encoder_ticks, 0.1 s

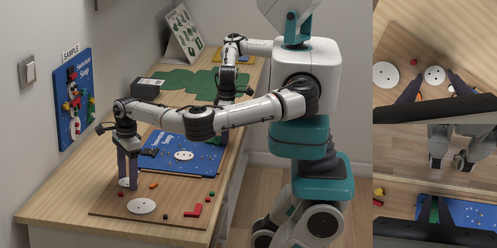R joints 82 39 -96 133 78 -86 -84, 297 -123 835, 0 0 -100, 4 100 0, 19. L joints 81 31 -89 66 84 -84 75, 577 228 822, 0 0 -100, 64 -77 0, 78. Torso joints 330. Base. Camera 132 1714 1701, 15 -90 -40, -98 -17 1
2985,2496,955,3558,2941,1069,1093,19,2975,2402,1037,2803,3009,1090,2901,78,330,0,0,2048

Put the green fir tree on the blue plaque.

2983,2496,953,3556,2937,1071,1092,34,2975,2401,1037,2802,3009,1091,2900,38,330,0,0,2048
